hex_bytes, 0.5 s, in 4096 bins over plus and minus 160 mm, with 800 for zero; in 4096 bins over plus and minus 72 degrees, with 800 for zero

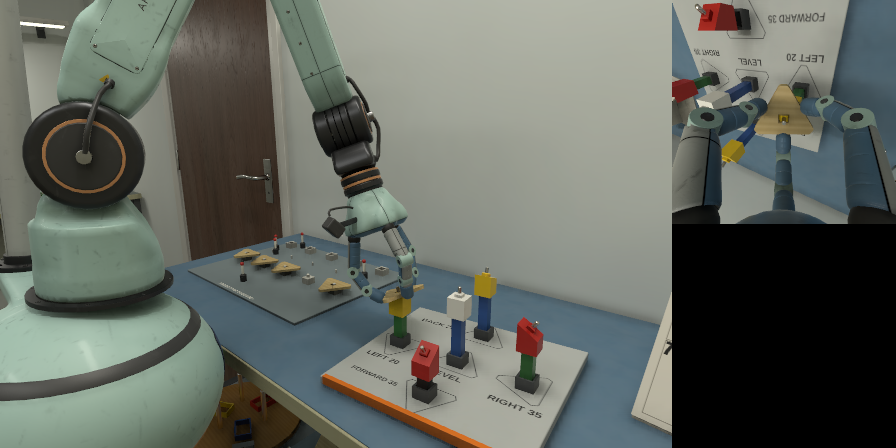R 81 245 604, 28 93 -23, -29 31 91, 40, tips 0 -28 146, 24 14 146, -25 13 146. Base. Camera 348, -1 23 97, 100 4 0

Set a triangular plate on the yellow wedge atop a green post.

80080080080080080090180076A80389084B80676F84D806800800800
